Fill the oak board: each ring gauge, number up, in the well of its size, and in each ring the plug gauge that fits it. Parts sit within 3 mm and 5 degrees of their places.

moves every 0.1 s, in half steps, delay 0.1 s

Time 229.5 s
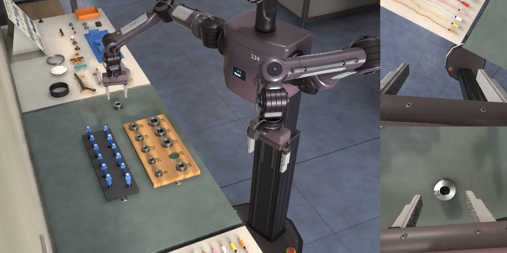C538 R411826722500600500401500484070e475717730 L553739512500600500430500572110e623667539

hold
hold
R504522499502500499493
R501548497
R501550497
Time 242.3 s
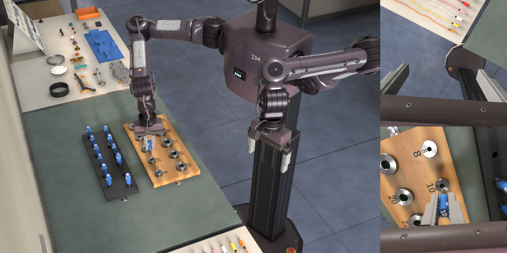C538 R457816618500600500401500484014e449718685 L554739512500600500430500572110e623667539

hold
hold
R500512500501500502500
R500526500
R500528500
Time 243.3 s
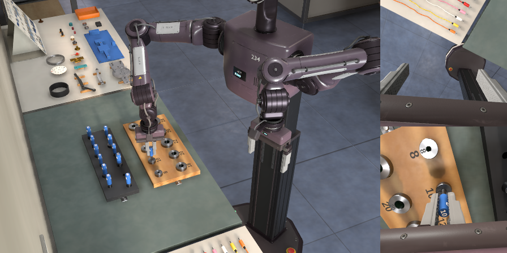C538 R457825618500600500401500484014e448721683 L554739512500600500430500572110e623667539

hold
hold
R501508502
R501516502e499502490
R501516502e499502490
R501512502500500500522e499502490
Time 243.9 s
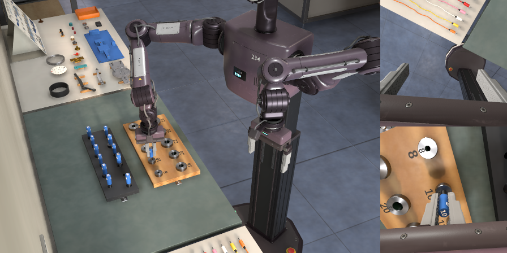C538 R457827618500600500401500484014e448722682 L554739512500600500430500572110e623667539

hold
hold
R503500501
hold
hold
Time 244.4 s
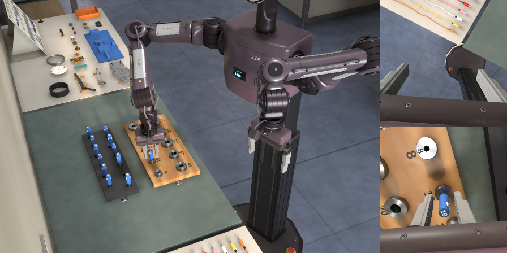C538 R457828618500600500401500484036e448722681 L554739512500600500430500572110e623667539

hold
hold
R501478502
R500458500500500500503
R494442489
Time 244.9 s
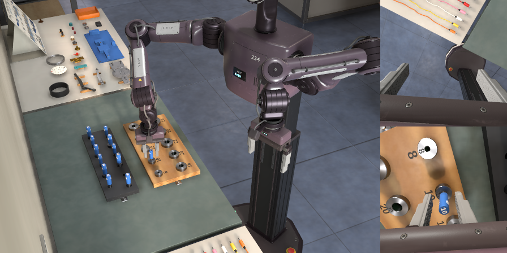C538 R457825618500600500401500484036e448721682 L554739512500600500430500572110e623667539

R484438472
R469458447
R455484425
R449496414e499496411
R450498418e503498412
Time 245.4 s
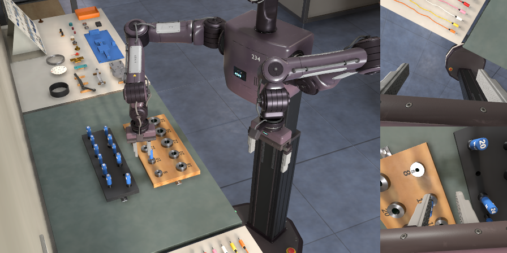C538 R449815604500600500401500484039e448717674 L554739512500600500430500572110e623667539

R455496425e507502417
R462498433e513506423
R470498451e516504442
R481498469
R491498486
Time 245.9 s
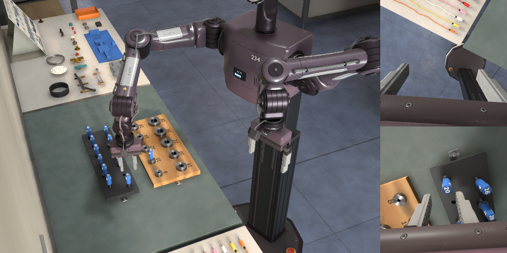C538 R438815585500600501401500484039e450717653 L554739511500600500430500572110e624667539

hold
hold
hold
R501498502
R501514502500500500497
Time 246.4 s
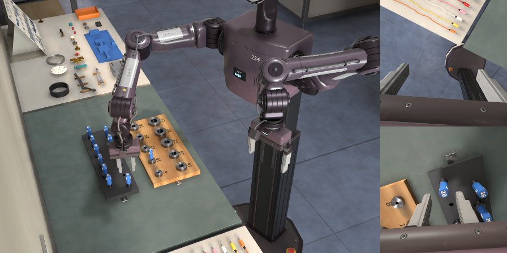C538 R437815584500600500401500484039e450717651 L554739512500600500430500572110e624667539

R501544502
R499560503
R499554503
R501540504
R503526503498500501492
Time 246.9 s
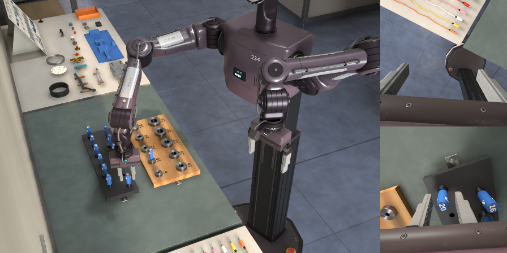C538 R436827584500600501401500484036e452724649 L554739511500600500430500572110e624667539

R501512504
hold
R501500502
R503500501500500500472
hold
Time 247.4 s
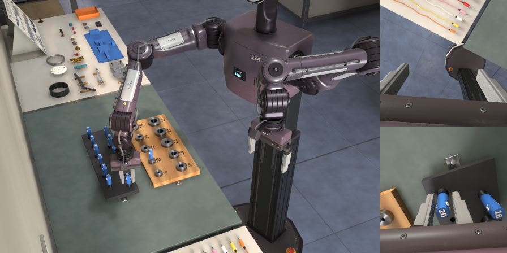C538 R436830584500600500401500484021e452726648 L554739512500600500430500572110e624667539

hold
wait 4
R501478504
R502456506
R510436511e493462515
R524430526
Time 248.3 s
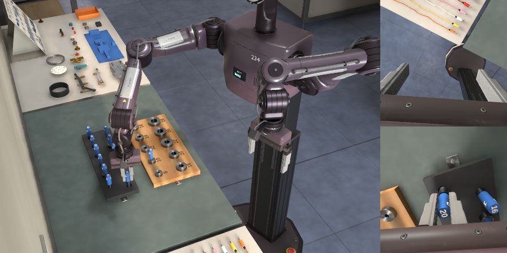C538 R437826584500600500401500484017e451723650 L554739511500600500430500572110e624667539

R544450548
R566482566
R573496574
R573498576
R573498574e498498554
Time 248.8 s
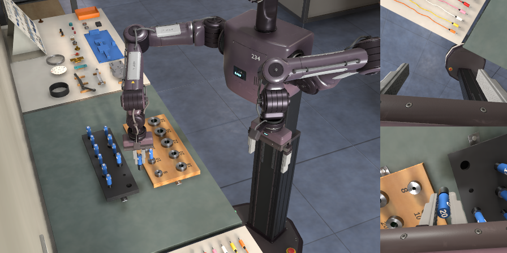C538 R450815598499600500401499484017e448718666 L554739512500600500430500572110e624667539

R575500573e500496549
R574500572
R572500572
R566498566
R553500555
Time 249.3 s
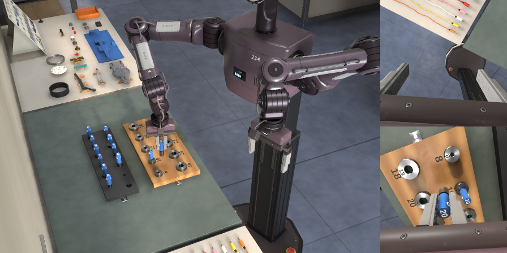C538 R470815618500600500401500484017e448718682 L554739512500600500430500572110e624667539

R539504539
R526506525
R514504514
hold
hold
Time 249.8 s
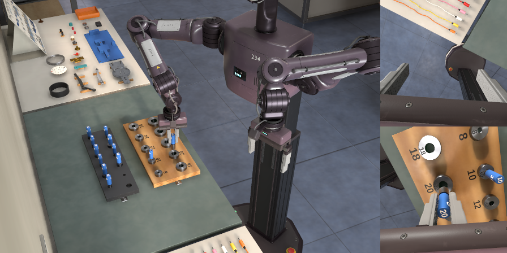C538 R480817627500600500401500484017e449720688 L554739512500600500430500572110e623667539

hold
R504512499
R506526498
R502528499
R500522500e498502488
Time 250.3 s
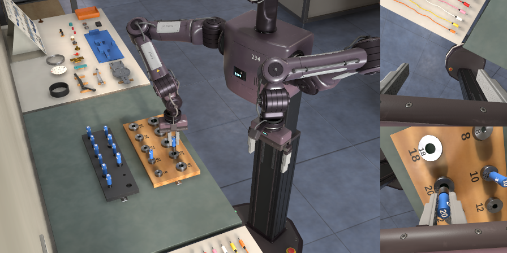C538 R480820627500600500401500484017e449721687 L554739512500600500430500572110e623667539

R501518502
R501514502
R503508501
R503502501
hold
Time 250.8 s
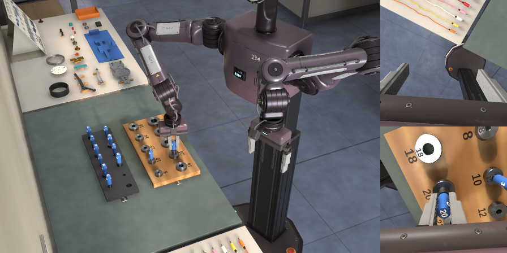C538 R480825627500600500401500484017e449723685 L554739512500600500430500572110e623667539

hold
R501508502
R501516502
R501516502
R502510499498500501519
R503506501
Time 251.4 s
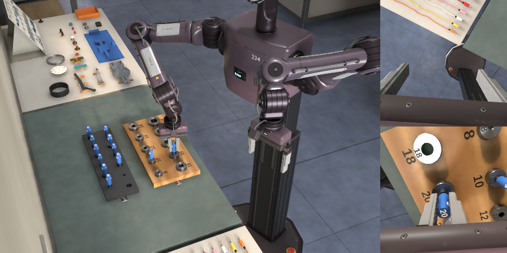C538 R480828627500600500401500484017e449724685 L554739512500600500430500572110e623667539

R501500502500500500500
hold
hold
hold
R501500502
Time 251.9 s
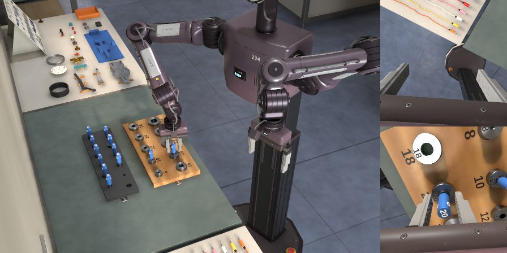C538 R480828627500600500401500484036e449724685 L554739511500600500430500572110e623667539

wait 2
R503478501
R501458502500500500503
R485442501
R465438504
R436458505
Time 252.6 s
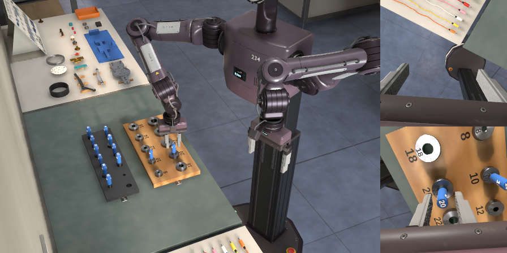C538 R479820627500600500401500484036e449721687 L554739511500600500430500572110e623667539

R411484506500500500503
R398496506
R398500506e503490508
R400500505
R400498505
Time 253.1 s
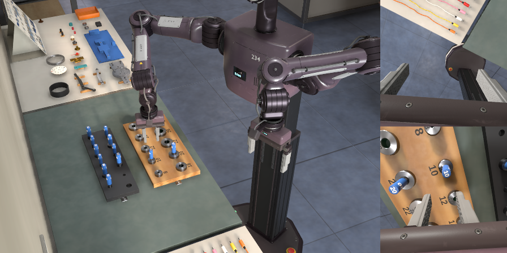C538 R455815628501600500401501484039e451717696 L554739512500600500430500572110e623667539

R400498505
R402498505
R408498505
R418498503
R440498504
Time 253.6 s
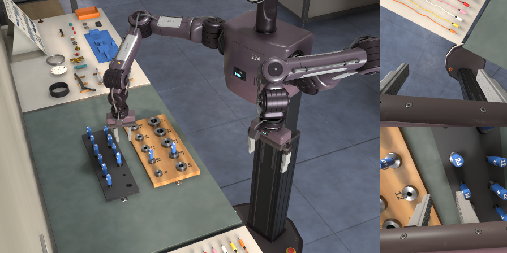C538 R427815629501600500401501484039e450717693 L554739512500600500430500572110e623667539

R461498503
R482498502
hold
hold
hold
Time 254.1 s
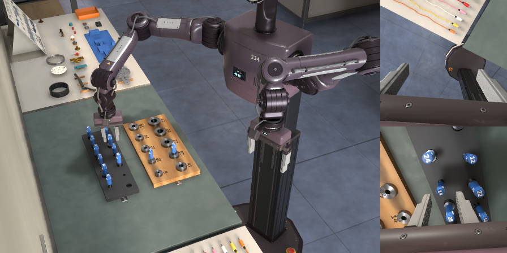C538 R417815629500600500401500484039e450717689 L554739512500600500430500572110e624667539

R503498501
hold
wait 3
R508528499500498500494e497506484
R512556498e496512476
R510560499
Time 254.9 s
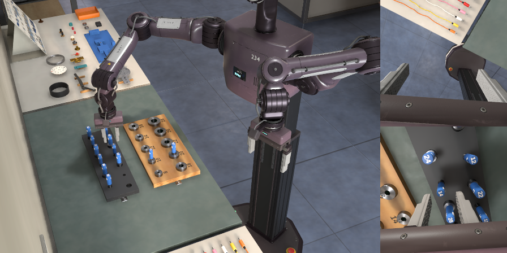C538 R417818629500600500401500483039e449717689 L554739512500600500430500572110e624667539

R506548500
R503534503
R503518501499500503492
hold
R503500501500500500500
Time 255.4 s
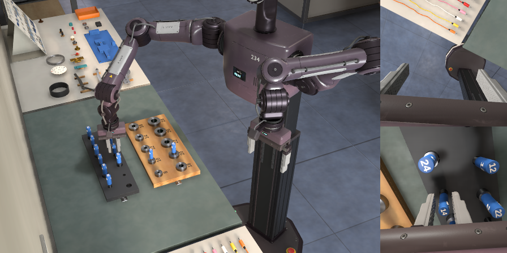C538 R418830629500600500401500483025e449721685 L553739512500600500430500572110e624667539

hold
R503498501500500500475
hold
hold
hold
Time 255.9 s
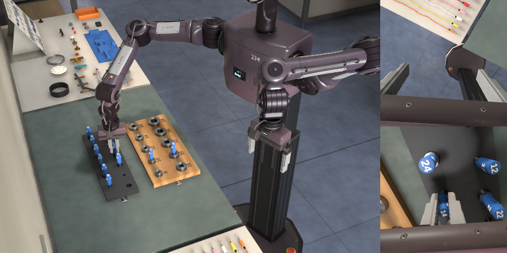C538 R418830629500600500401500483014e449721685 L554739512500600500430500572110e623667539

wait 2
R502480499
R503458501
R510438509
R520430521
R541448543
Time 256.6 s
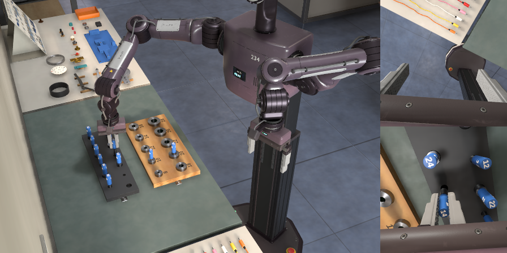C538 R419822630500600500401500483014e449718689 L553739512500600500430500572110e624667539

R559478566
R566494574
R566498574
R559500564
R548500553
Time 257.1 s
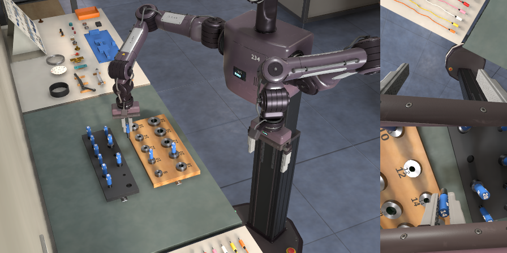C538 R434815646499600500401499483014e458717710 L554739512500600500430500572110e624667539

R537504538
R526506525
R513504512
hold
hold
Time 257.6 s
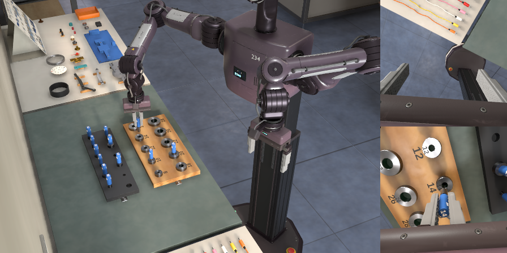C538 R442816656500600500401500483014e465718720 L554739512500600500430500572110e623667539

hold
R500510500
R500524500
R502528499
R502524499
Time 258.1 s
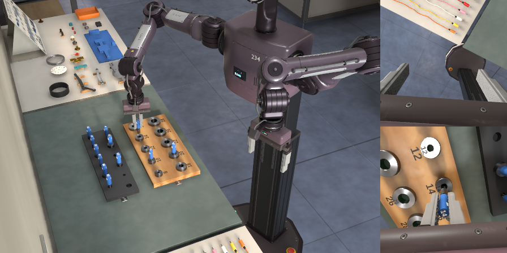C538 R442819656500600500401500483014e464718719 L554739512500600500430500572110e623667539

R502518499
R503514501
R503508501
hold
hold
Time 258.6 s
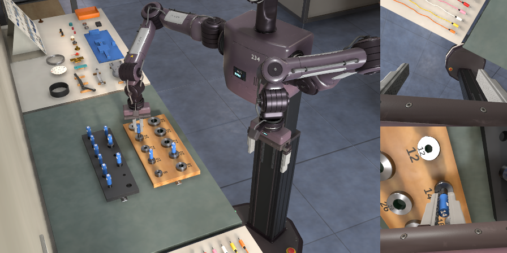C538 R442824655500600500401500483014e463719717 L553739512500600500430500572110e623667539

R503506501
R501516502
R501516502
R503510501500500500522
R503504501
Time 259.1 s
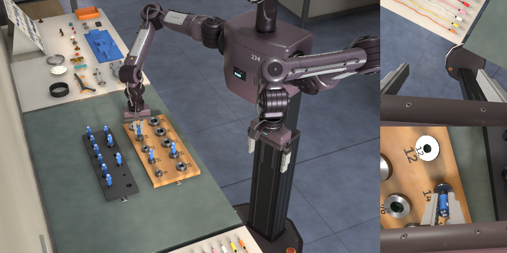C538 R442827656500600500401500483014e462720716 L554739512500600500430500572110e623667539

hold
hold
hold
hold
R502500499
hold
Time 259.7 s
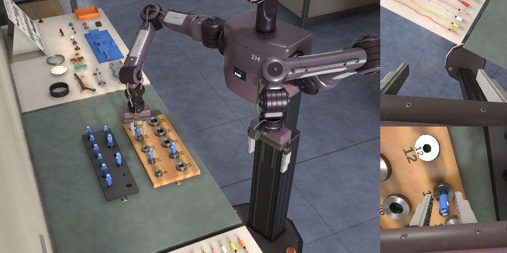C538 R442828656500600500401500483036e462720716 L554739512500600500430500572110e623667539

hold
R503498501
hold
R503494501
R503476501
R499458498500500500503
R483442493
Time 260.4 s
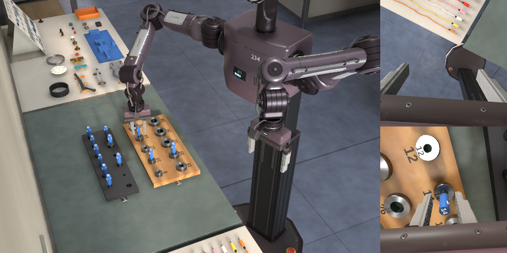C538 R442826656500600500401500483036e462719717 L553739512500600500430500572110e623667539

R461440486
R434460474e471486459 Le496498499
R413486465500502500503
R406496463
R419500469
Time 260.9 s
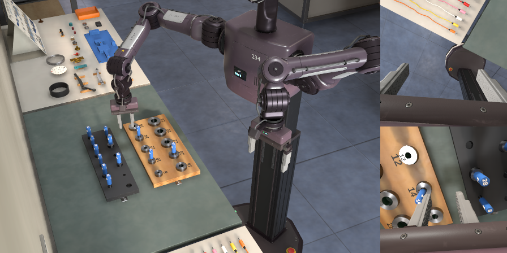C538 R427815650500600499401500484039e458717711 L554739512500600500430500572110e623667539

R439496477
R464496487
R485498495
hold
R503498501
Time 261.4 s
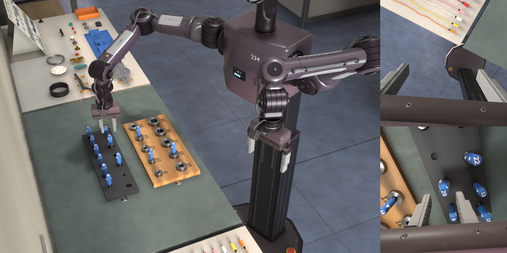C538 R412815644500600500401500484039e453716699 L554739512500600500430500572110e624667539

hold
R502504499500500500497
R502530499
R503554501
R501558502e491514474
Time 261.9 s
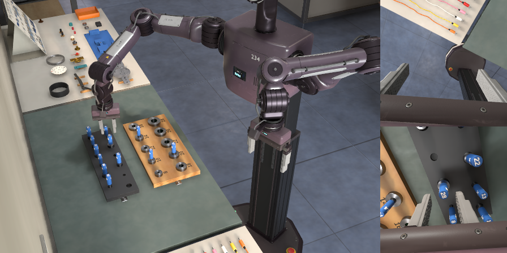C538 R412818644500600500401500484037e452717698 L554739512500600500430500572110e623667539

R501548502501500502492
R502532499
R503518501
R504506501
hold
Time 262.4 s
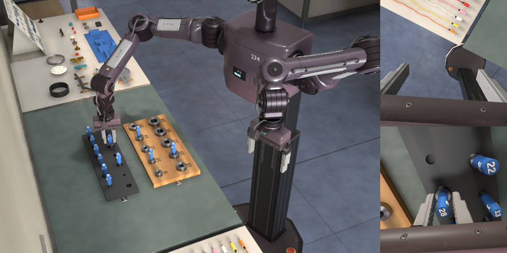C538 R412830644500600500401500484028e451721694 L553739512500600500430500572110e624667539

R503498501
R502498499500500500472
R502498499
hold
hold
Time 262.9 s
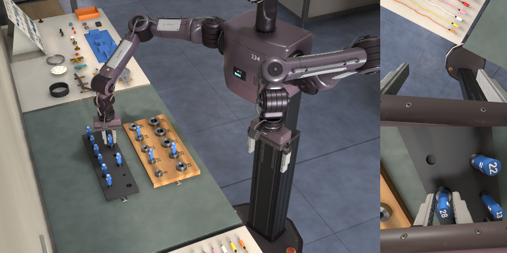C538 R412830644500600500401500484028e451721694 L554739512500600500430500572110e623667539

hold
hold
hold
hold
R503478501
R503456503
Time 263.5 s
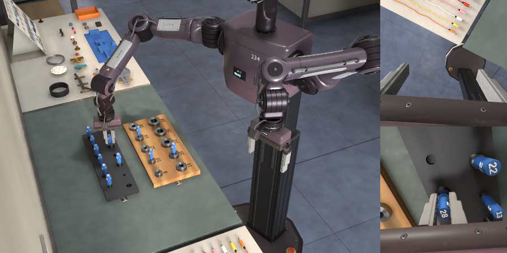C538 R412830644500600500401500484017e451721694 L554739512500600500430500572110e624667539

R512436509
R526428519
R548450540
R567478559
R577494568
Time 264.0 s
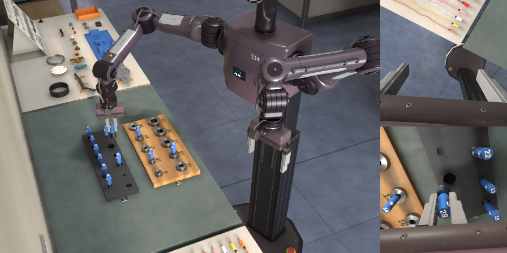C538 R417816649499600500401499484017e455717705 L553739512500600500430500572110e624667539

R579498568
R578498566
R576498566
R576498566e572512561
R576498565e579516561
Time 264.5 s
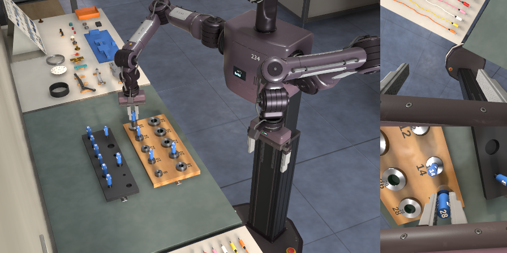C538 R438815668499600500401499484017e472718727 L553739512500600500430500572110e623667539

R569500556e572506549
R560500551e559488535
R542502536
R527504522
R512502511
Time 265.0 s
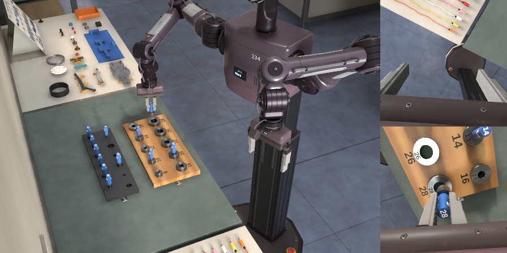C538 R455816683500600500401500484017e491718740 L554739512500600500430500572110e623667539

hold
hold
hold
R504512501
R504526499
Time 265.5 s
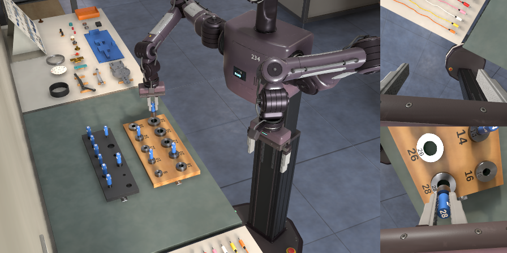C538 R456817684500600500401500484017e493718741 L553739512500600500430500572110e623667539

R504526499
R503522501
R503518501
R503514501
R503508501
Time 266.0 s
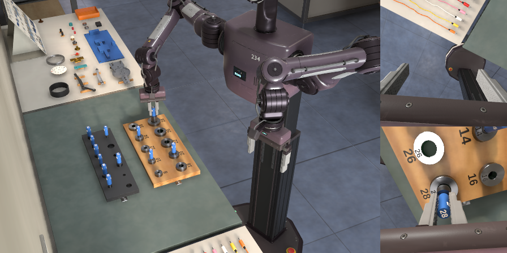C538 R457824684500600500401500484017e489718739 L553739512500600500430500572110e623667539

hold
hold
hold
R503506501
R503514501
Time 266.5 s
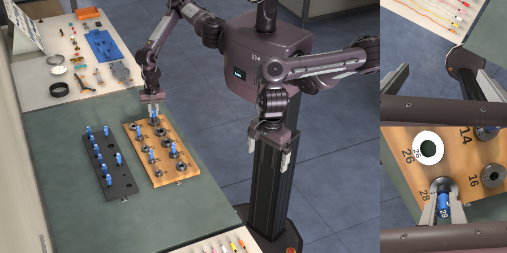C538 R457825684500600500401500484017e489718739 L554739512500600500430500572110e623667539

R503514501
R503512501500500500519
hold
hold
hold
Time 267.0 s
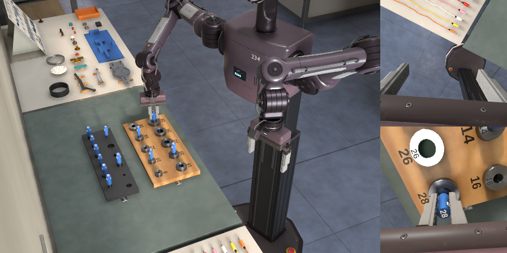C538 R457828684500600500401500484018e487718738 L554739512500600500430500572110e623667539

hold
hold
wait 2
R502476499
R499454498e519502512
R482440491e507506502
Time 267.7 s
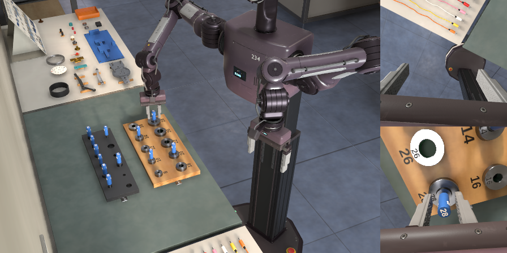C538 R456827684500600500401500484036e488717739 L553739512500600500430500572110e623667539

R460438482e481506488
R434462468e447506470
R411488457
R401498454
R401498454
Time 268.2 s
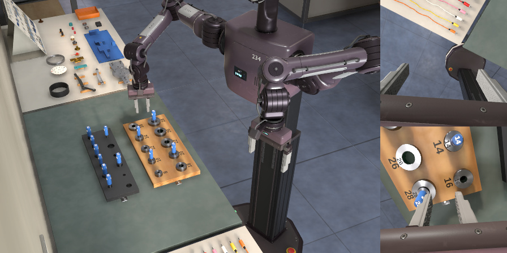C538 R442815677500600500401500484036e480719734 L554739512500600500430500572110e623667539

R406498455
R408496456
R411496459
R419498463e449496427
R439498471e459492438
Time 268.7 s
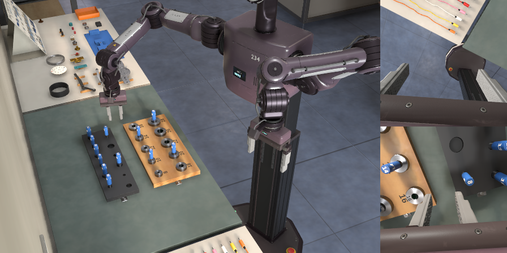C538 R415815665500600500401500484036e461718715 L554739512500600500430500572110e623667539

R459496480e476496455
R484496491
R499496498
R503498503
hold
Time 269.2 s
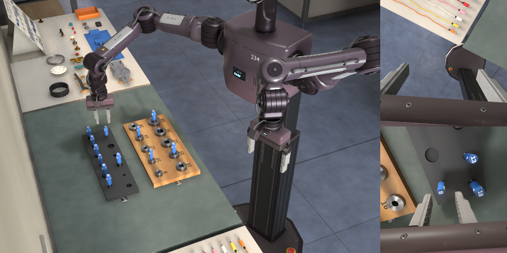C538 R404815660500600500401500484036e455717706 L553739512500600500430500572110e624667539

R503504501500500500497
R506530498
R509554497
R509558497
R508548497
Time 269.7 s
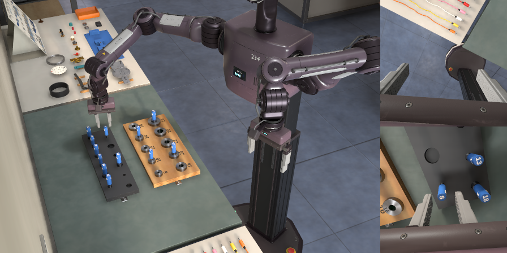C538 R405822659500600500401500484036e455719704 L553739512500600500430500572110e623667539

R504530501500500500492
R503516501
R502506499
R504500499
hold
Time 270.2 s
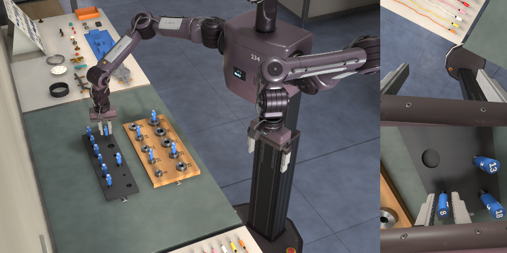C538 R405830659500600500401500484025e453722701 L553739512500600500430500572110e623667539

R503498501498500501475
hold
hold
hold
hold
hold
